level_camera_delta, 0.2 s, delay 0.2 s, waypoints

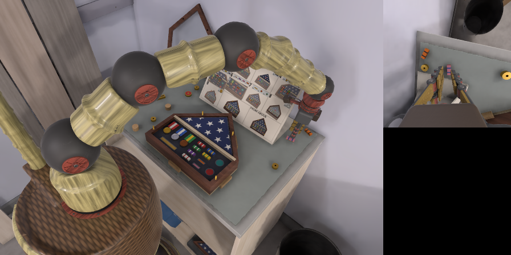R 418 841 736, 2 98 17, -50 16 -85, 21. Base. Camera 909, 0 74 67, 100 0 0

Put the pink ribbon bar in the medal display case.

R497517499 B500500500
